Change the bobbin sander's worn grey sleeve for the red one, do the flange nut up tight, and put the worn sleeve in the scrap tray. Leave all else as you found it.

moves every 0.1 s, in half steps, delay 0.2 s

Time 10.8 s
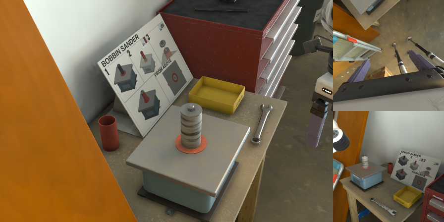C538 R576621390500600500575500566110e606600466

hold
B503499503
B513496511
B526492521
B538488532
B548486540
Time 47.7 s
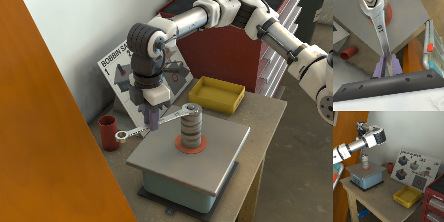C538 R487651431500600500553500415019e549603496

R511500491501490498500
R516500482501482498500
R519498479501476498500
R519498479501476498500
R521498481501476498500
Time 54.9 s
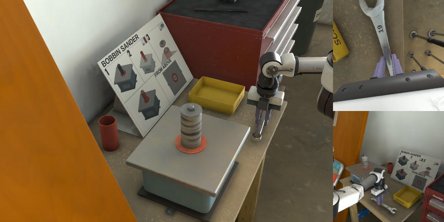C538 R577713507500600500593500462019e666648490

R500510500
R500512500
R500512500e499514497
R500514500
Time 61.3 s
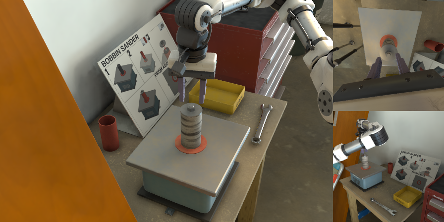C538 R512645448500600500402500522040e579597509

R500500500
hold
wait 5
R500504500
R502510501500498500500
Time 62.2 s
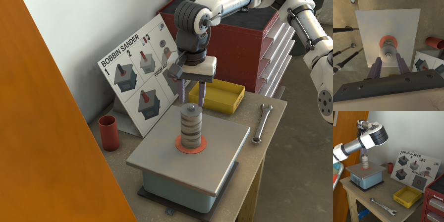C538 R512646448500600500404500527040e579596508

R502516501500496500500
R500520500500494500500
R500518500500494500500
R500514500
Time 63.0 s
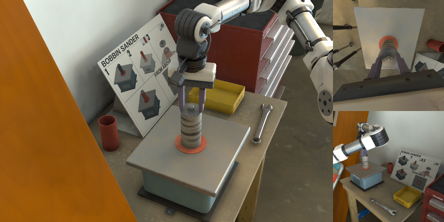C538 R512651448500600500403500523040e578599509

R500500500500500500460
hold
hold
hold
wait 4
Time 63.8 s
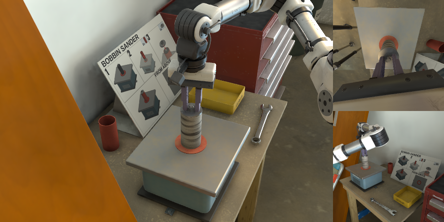C538 R512651448500600500403500523019e578599509

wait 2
R500500500500456500500e491526508
R500500500500410500500
R500500500500388500500
R500500500500388500500
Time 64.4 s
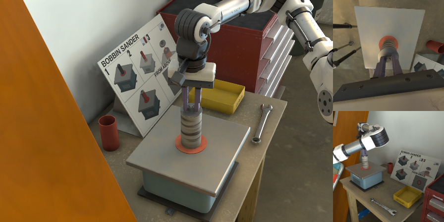C538 R512651448500600500401500512018e578600510

R502500501500388500500e492524504
R502500501500388500500e497516503
R502500501500388500500e502498501
R502498501500388500500e499504502
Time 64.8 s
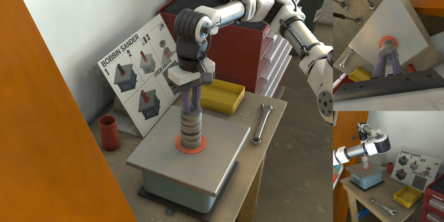C538 R512651448500600500422500437018e574609512

R502498501500388500500e504494499
R502500501500388500500e500504500
R502500501500388500500e504494499
R501500503500388500500e499504502
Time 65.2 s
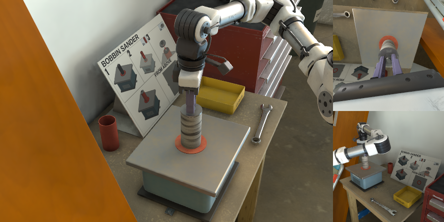C538 R512651448500600500492500400018e574609512

R501500503500388500500e504494501
R501500503500388500500e499504502
R501500503500388500500e504496499
R501500503500388500500e500504500
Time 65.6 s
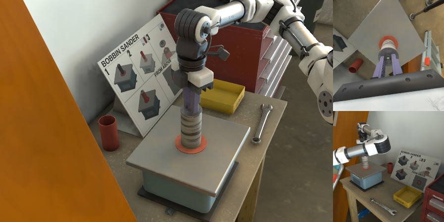C538 R512651448500600500566500425018e574609512

R501500503500388500500e504494499
R501500503500388500500e499504502
R501500503500388500500e504496499
R501500503500388500500e500504500
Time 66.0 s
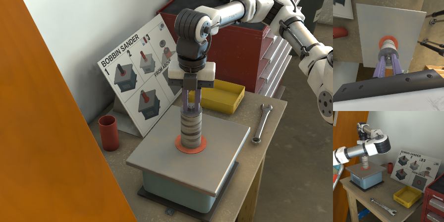C538 R512651448500600500600500496018e574609512

R501500503500388500500e503494499
R499500502500388500500e497504501
R499498502500388500500e503494499
R499498502500388500500e500504500
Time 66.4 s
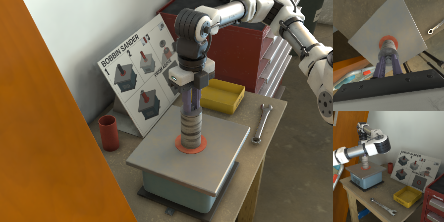C538 R512651448500600500572500569018e574609512

R499498502500388500500e504494499
R499498502500394500500e499502502
R499498502500432500500
hold
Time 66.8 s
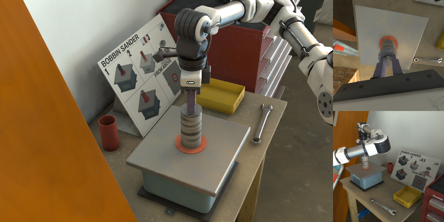C538 R512651448500600500501500600018e574609511

hold
R499498502500500500500
hold
R499498502500500500515
hold
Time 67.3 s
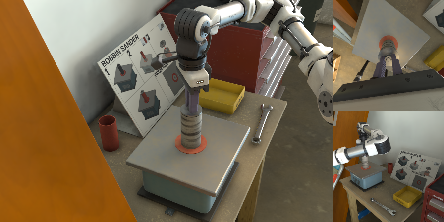C538 R512651448500600500470500596018e574610512

hold
hold
hold
hold
R500500500500508500500
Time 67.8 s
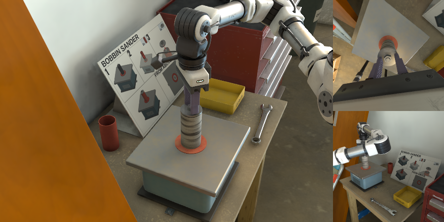C538 R512650448500600500470500595033e574610512

R500500500500546500500
R500500500500586500500
R500500500500608500500
R501500498500612500500
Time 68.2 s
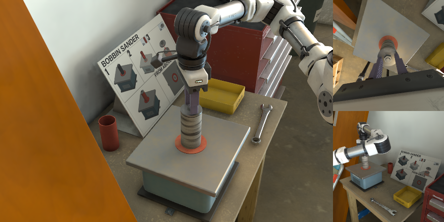C538 R512650448500600500483500599033e574609512

R500500500500612500500e511472493
R500500500500612500500e508480494
R500502500500612500500e502498501
R500500500500612500500e502500501
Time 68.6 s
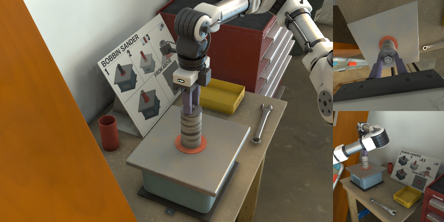C538 R512650448500600500558500582033e578600510

R500500500499610502500e499506502
R500500500500612500500e503496499
R500500500500612500500e500500500
R500500500500612500500e497506501
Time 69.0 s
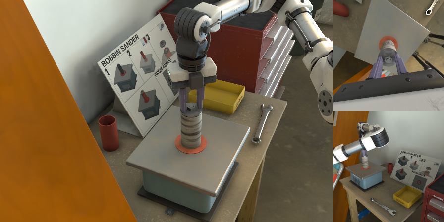C538 R512651448500600500599500515033e578600510

R500500500500612500500e500500500
R500500500500612500500e500498500
R500500500500612500500e501494498
R498500499500612500500e497506501
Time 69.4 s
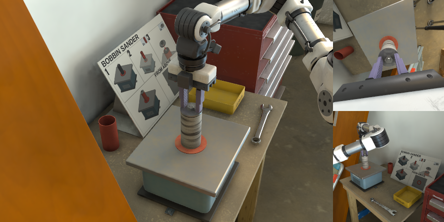C538 R512651448500600500579500439033e578600510

R500500500500612500500e501496498
R500500500500612500500e500502500
R500500500500612500500e501498498
R500500500500612500500e497504501
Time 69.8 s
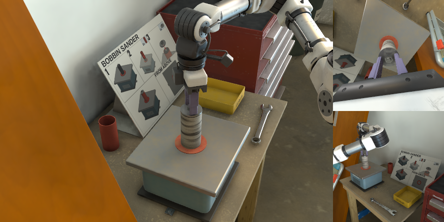C538 R512651448500600500511500401033e578600510

R500500500500612500500e497506501
R500500500500612500500e498500499
R500500500500612500500e499500497
R500500500500612500500e501492496
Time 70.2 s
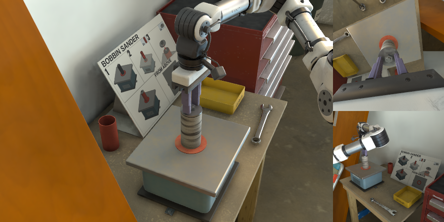C538 R512651448500600500436500423033e578600510

R500500500500612500500e501498498
R500500500500604500500e501496498
R500500500500566500500
R500500500500526500500
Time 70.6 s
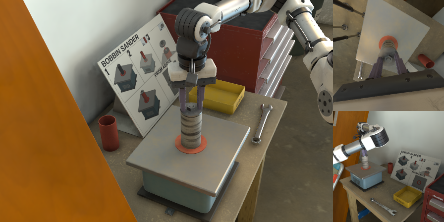C538 R512651448500600500400500493033e578599509

hold
R500500500500500500467
hold
hold
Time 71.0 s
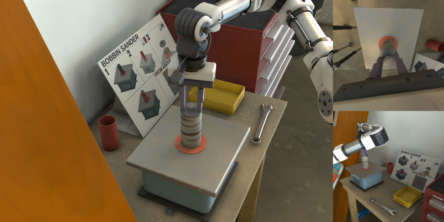C538 R512651448500600500403500523033e579598509

hold
hold
hold
hold
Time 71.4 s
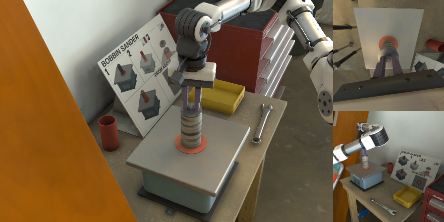C538 R512651448500600500403500523019e579598509

hold
R500500500500456500500
R500500500500410500500
R500500500500388500500e477556514
R500498500500388500500
R500498500500388500500e491522503
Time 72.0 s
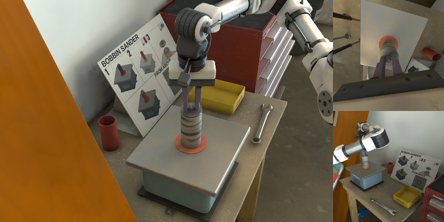C538 R512651448500600500400500492018e577602510

R500498500500388500500e496510501
R500498500500388500500e501494498
R500498500500388500500
R502498501500388500500e501494498
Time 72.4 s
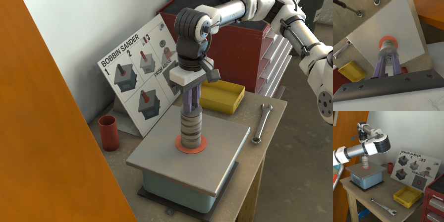C538 R512651448500600500436500423018e574609512

R502498501500388500500e500500500
R502498501500388500500e503492499
R501498503500388500500e497504501
R501498503500388500500e503494499
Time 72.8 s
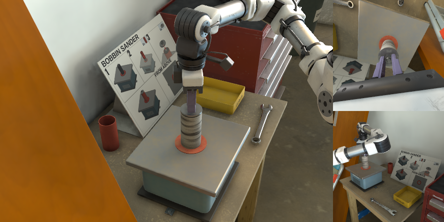C538 R512650448500600500511500401018e574609512

R501498503500388500500e500504500
R501496503500388500500e503496499
R501496503500388500500e497504501
R501496503500388500500e503494499
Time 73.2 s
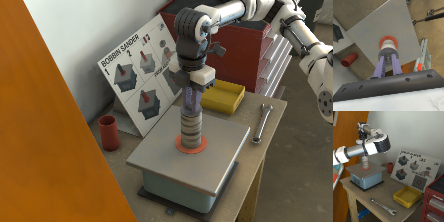C538 R512650448500600500580500439018e574609511

R501496503500388500500e500504500
R501496503500388500500e504496499
R501496504500388500500e499504502
R501496503500388500500e504496501
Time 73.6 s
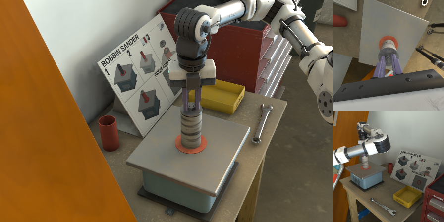C538 R512650448500600500599500515018e574609511

R499496502500388500500e499504502
R499496502500388500500e503494499
R499496502500388500500e504496501
R499496502500388500500e504492499
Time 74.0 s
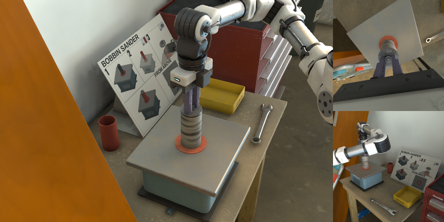C538 R512650448500600500557500582018e574609511

R499496502500394500500e497508501
R499496502500432500500
R499496502500474500500
hold
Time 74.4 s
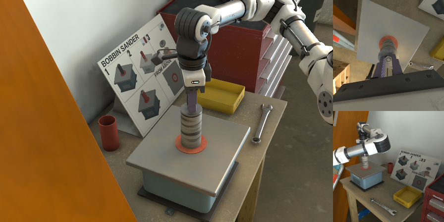C538 R512650448500600500482500598018e574609511

hold
R499496502500500500515
hold
hold
hold
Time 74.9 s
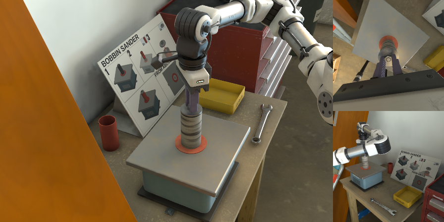C538 R512650448500600500470500595018e574610512

hold
hold
R500502500500508500500
R500500500500546500500
R500500500500586500500
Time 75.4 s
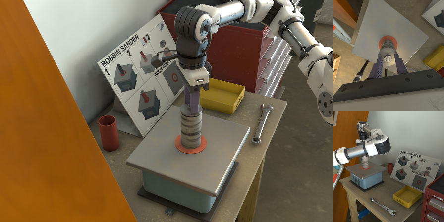C538 R512650448500600500471500596033e574610512

R500500500500606500500e521448492
R501500498500610500500
R500500500499612502500e515468492
R500500500499612502500e509488497
